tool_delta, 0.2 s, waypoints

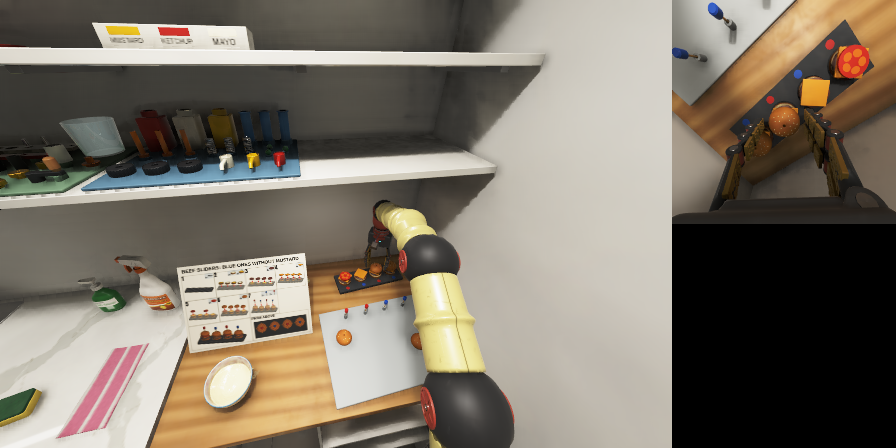R 182 719 721, 0 100 0, -92 0 40, 66. Base. Camera 807, 0 57 82, 100 0 0

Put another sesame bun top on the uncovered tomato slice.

R532502491500500501500 B500499500
